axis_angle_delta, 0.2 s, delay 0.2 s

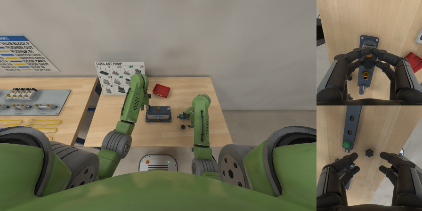R 380 -220 144, 1 0 -100, -94 -35 0, 48, tips 18 -32 146, 18 32 147, -18 32 147, -18 -32 147. L 471 93 192, 0 -1 -100, 99 13 0, 0, tips 18 10 141, 18 -3 139, -18 -25 146, -18 23 146. Base. Head 0 60. Camera 98 1 851, 50 0 -87, 0 -100 0

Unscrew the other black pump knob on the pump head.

right position: 0.0 0.0 0.0; thumb: 0.0 0.0 0.0; index: 0.0 0.0 0.0; middle: 0.0 0.0 0.0; ring: 0.0 0.0 0.0
left position: -0.8 -0.5 0.2; rotation: 0.01 0.00 1.00 33.2; thumb: 0.0 -0.1 -0.1; index: 0.0 0.1 0.0; middle: 0.0 2.7 -1.0; ring: 0.0 -2.4 -1.0
base: 0.0 0.0 0.0
head: 0.1 -0.1
